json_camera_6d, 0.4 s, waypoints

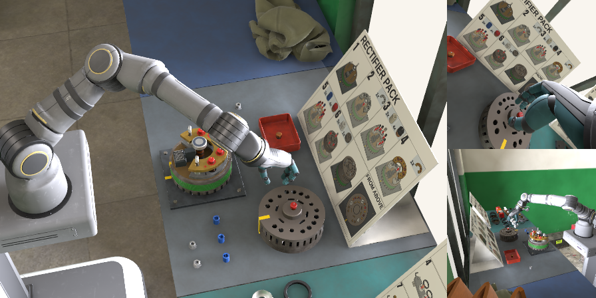R 115 66 1442, 1 65 76, 99 -11 8, 26, tips 13 20 104, 20 59 105, 5 59 106. Base. Camera 1279, -2 -65 -76
{"arm": {"position": [0.115, 0.066, 1.442], "rotation": [-0.141, -0.755, 0.640, 0.990, -0.113, 0.085], "gripper": 0.026, "thumb": [0.013, 0.020, 0.104], "index": [0.020, 0.059, 0.105], "middle": [0.005, 0.059, 0.106]}, "base": [0.000, 0.000, 0.000]}

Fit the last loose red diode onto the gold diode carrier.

{"arm": {"position": [0.151, 0.103, 1.439], "rotation": [0.001, -0.763, 0.646, 1.000, -0.012, -0.016], "gripper": 0.026, "thumb": [0.013, 0.020, 0.104], "index": [0.020, 0.059, 0.105], "middle": [0.005, 0.058, 0.106]}, "base": [0.000, 0.000, 0.000]}
